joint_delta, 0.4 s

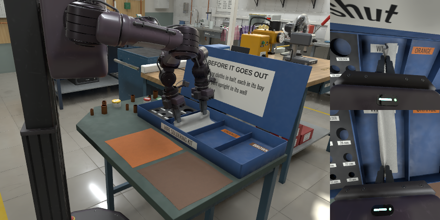R joints 80 -5 -111 78 -69 -21 152, 454 69 61, 26 -5 -96, 36 -92 15, 4. L joints 80 20 -106 59 -59 2 152, 611 128 61, 12 -11 -99, 35 -93 14, 4. Torso joints 782. Base. Camera 63 -990 562, 27 89 -37, 96 -28 3

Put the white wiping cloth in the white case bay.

R473451484441497490499502 L476537504521539495481501 B500500500
